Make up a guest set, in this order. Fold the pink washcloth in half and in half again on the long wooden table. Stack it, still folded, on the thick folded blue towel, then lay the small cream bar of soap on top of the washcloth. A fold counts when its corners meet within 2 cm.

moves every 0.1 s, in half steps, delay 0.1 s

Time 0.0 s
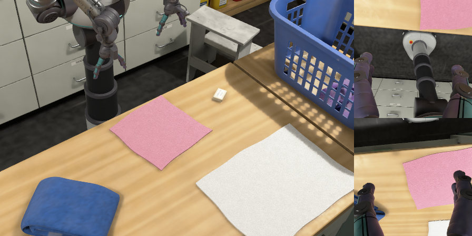C545 R461717517500600500579500561084t500450596i508549597m492549597e419642534 L507699550500600500421500439083t500550596i508451597m492451597e510643604

hold
R500504500 L500504500
R500516500e500516500 L500516500e500516500
R500530500e498534500 L500530500e500534500
R500544500e500544500 L500544500e500544500
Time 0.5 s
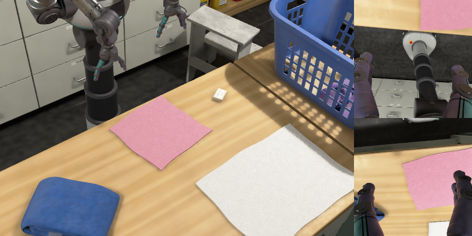C545 R461721517500600500579500561084t500450596i508549597m492549597e419645534 L507703550500600500421500439083t500550596i508451597m492451597e510647604

R500554500e504546498 L500554500e502544498
R498550500e504544498 L500550502e500542498
R500544502e500542500 L498544500e500542500
R500542502e500542500 L498542500e500542500
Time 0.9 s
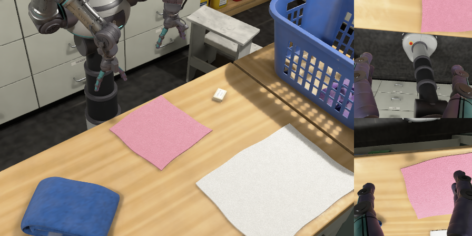C545 R461733517500600500579500561084t500450596i508549597m492549597e420655534 L506715550500600500421500439083t500550596i508451597m492451597e510656604

R500542500e500542500 L500542500e500542500
R500538500e498540502 L500538500e500542502
R498538500e498540502 L500538500e500542502
R498532500e496540502 L500532502e498540502
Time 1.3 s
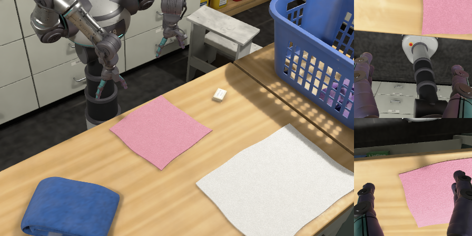C545 R461740517500600500579500561084t500450596i508549597m492549597e420664534 L507722550500600500421500439083t500550596i508451597m492451597e510665604

R500520500e494530503 L500520502e498532504
hold
hold
hold
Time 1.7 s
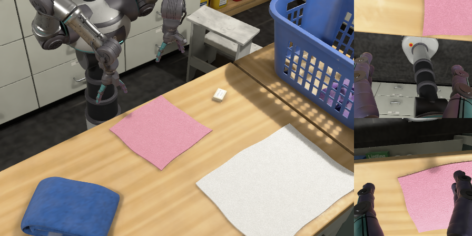C545 R461743517500600500579500561084t500450596i508549597m492549597e419667534 L507725550500600500421500439083t500550596i508451597m492451597e510669604

hold
hold
R509504489500516500500t500503500i500497500m500497500 L503512488500516500500t500497500i500503500m500503500
R520508478500532500500t500506500i500494500m500494500 L508522477500530500500t500493500i500507500m500507500
R525508471500538500500t500509500i500491500m500491500 L511526471500538500500t500491500i500509500m500509500
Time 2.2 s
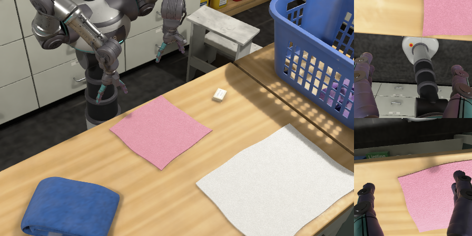C545 R462743516500600500584500555084t500452596i508547597m492547597e422669534 L507726549500600500416500445083t500548596i508453597m492453597e511671602

R525508471500538500500t500509500i500492500m500492500 L511524473500538500500t500491500i500508500m500508500
R523508473500538500500t500510502i500493502m500493502 L509524473500538500500t500490502i500507502m500507502
R523508473500538500500t500497500i500501500m500501500 L511524473500538500500t500503500i500500499m500500499
R525508471500538500500t500498499i500499499m500499499 L511526471500538500500t500502499i500502499m500502499
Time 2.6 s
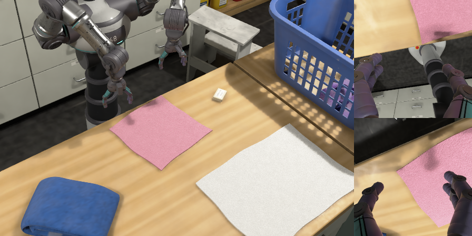C545 R468745509500600500597500526065t500462598i508538598m492538598e428672532 L510732542500600500404500474064t500538597i508462598m492462598e513676596

R525508471500536500500t500500499 L511524471500538500500t500500499
R523508471500536500500t500503499i500498499m500498499 L509524473498538500500t500496499i500501500m500501500e513530474
R523508473500538498500t500518500i500488501m500488501 L509524473498538500500t500482499i500514500m500514500e514532476
R525506473498538498500t500500499i500499500m500499500 L511524473500536500500t500499500i500501500m500501500
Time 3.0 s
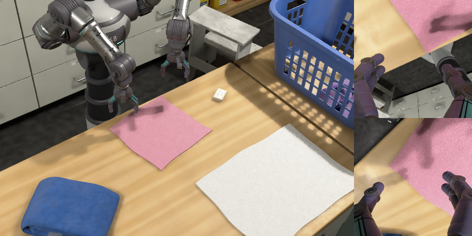C545 R473747503500600501600500499058t500466597i508535597m492535597e434677530 L512738536500600500400500502056t500534596i508466597m492466597e515682590

R525506471498538500500t500497500 L511524473500536500500i500498500m500498500
R523508471500538500500t500493499 L509526473500538500500i500494500m500494500
R523508473500538500500 L511526473500538500500
R523508473500538500500 L511524473500538500500
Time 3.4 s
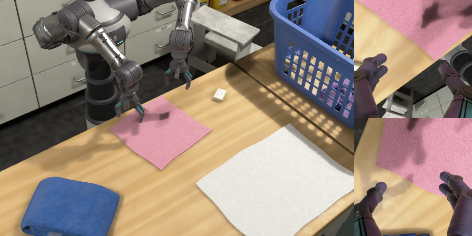C545 R478749497500600500597500474061t500463596i508535597m492535597e439683529 L514742530500600500403500526060t500536596i508465597m492465597e516688584

R525508473500538500500 L511524473500538500500
R523508471500538500500 L509524473500538500500
R523508471500536500500 L509524473500538500500
R523508471500536500500 L509524473498536500500
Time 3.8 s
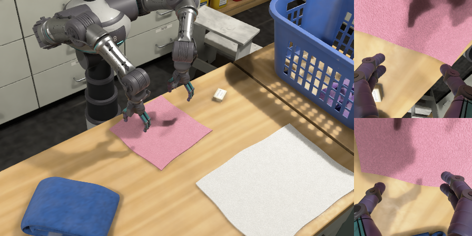C545 R483750491500600500586500448062t500463596i508536597m492536597e444691526 L516748524500600500414499552061t500537596i508464597m492464597e515695578

R521506476500536500500 L509522475498534500500
R515504486500522498500 L506514483500522500500
hold
hold
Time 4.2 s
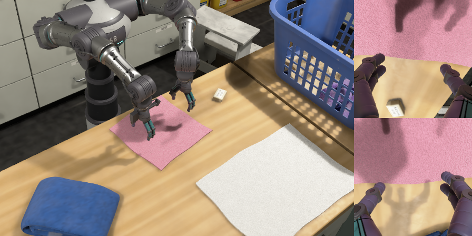C545 R487752487500600500574500432062t500463596i508536597m492536597e447698524 L518752520500600500426500567061t500537596i508464597m492464597e513699575

R500498500
hold
hold
R498522500500502500500 L500522500
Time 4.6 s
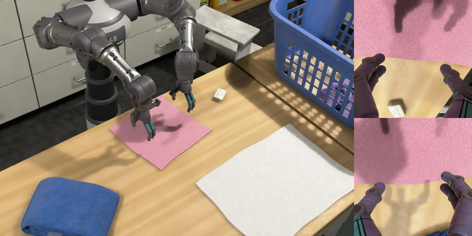C545 R487752487500600500574500432062t500463596i508536597m492536597e447698524 L518752520500600500426500567061t500537596i508464597m492464597e513699575

R498546500 L500546500
R498554500 L500554500500502500500
R498550500 L500550500e505528493
R498542500 L500540500e506526497
